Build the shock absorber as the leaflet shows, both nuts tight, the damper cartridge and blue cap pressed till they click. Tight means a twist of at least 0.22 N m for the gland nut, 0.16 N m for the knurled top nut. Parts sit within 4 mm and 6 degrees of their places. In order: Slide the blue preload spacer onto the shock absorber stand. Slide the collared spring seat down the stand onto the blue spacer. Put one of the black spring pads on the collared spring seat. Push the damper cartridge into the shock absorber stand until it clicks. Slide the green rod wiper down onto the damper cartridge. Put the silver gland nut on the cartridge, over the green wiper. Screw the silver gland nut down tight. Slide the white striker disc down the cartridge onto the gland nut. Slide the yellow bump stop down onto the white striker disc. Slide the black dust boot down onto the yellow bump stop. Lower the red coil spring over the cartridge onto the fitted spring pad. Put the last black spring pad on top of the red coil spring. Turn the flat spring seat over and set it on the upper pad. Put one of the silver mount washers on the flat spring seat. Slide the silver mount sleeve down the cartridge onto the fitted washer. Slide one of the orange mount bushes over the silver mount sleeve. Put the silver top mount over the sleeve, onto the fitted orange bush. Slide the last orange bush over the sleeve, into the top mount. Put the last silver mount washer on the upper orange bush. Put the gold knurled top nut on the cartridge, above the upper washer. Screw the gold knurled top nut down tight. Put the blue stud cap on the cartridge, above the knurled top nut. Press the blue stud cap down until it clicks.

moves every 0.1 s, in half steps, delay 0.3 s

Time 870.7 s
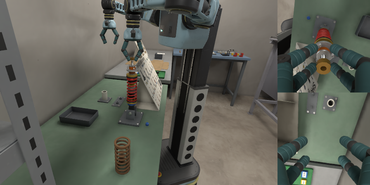C524 R449529519498600498400498500050t519467631i519533631m481533631r481467631e484480589 L494539439496600499400496497018t518517631i519483631m481481631r481518631e531482370

Lm500530485
hold
Lm500531485
hold
Lr500471486
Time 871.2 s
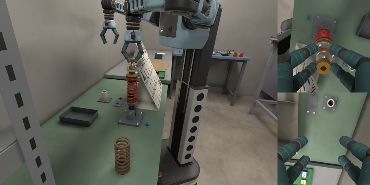C524 R449529519498600498400498500050t519467631i519533631m481533631r481467631e484480589 L494541439496600499400496497018t518517631i519483631m481481631r481518631e530482370

Lm500531484
L502502498
L502512498m500532484r500471485
L502524500r500470485
L502522500
Lm500532483
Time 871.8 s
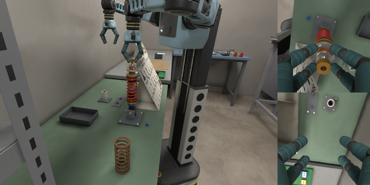C524 R449529519498600497400498500050t519467631i519533631m481533631r481467631e484480589 L494542439496600499400496497018t518517631i519483631m481481631r481518631e530483370

Lm500533483
hold
Lr500469485
Lr500469484
L502502500498504500500m500533482
L500500500498522500500
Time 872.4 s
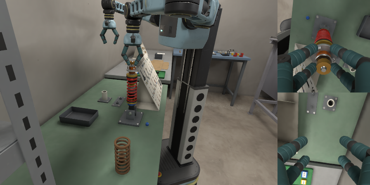C524 R449529519498600498400498500050t519467631i519533631m481533631r481467631e484480589 L494544439496600500400496497018t518517631i519483631m481482631r481518631e530484370

L496498500498544500500
L492498502500574500500m500534482r500468484
L488500504500598500500e490498508
L486500508500614500500
L484500512500622500500r500467483
L486500516500626500500
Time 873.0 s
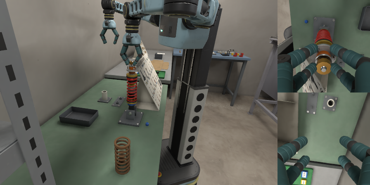C524 R449529519498600498400498500050t519467631i519533631m481533631r481467631e484480589 L493544439496600500403496523018t518517631i519483631m481482631r481519631e530484371

L488500518500626500500
L492500520500626502500m500535481
L496502520502626502500
L498500522502626500500r500467482e484500514
L502500522500626500500
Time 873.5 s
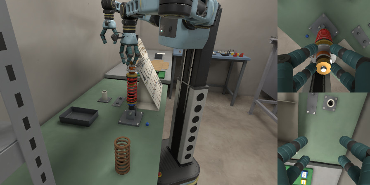C524 R449529518498600498400498500050t519467631i519533631m481533631r481467631e484480589 L491544440498600503459497591018t518517631i519483631m481482631r481518631e526485374

L506500522500626500500r500466482
L510500520500626500500m500536480
L514498520502626500500
L516498518502626500500
L518498514502626500500
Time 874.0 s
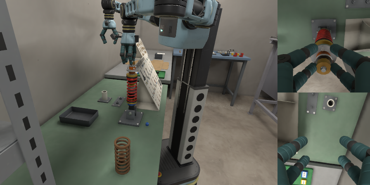C524 R449529518498600498400498500050t519467631i519533631m481533631r481467631e484480589 L490544442501600503534496594018t518517631i519483631m481482631r481518631e523485376

L522500512500626500500r500466481e498498502
Re500492498 L522500508500626500500r500465481
L524500506500626500500m500537479
L524500502500626500500
L524498498500626500500
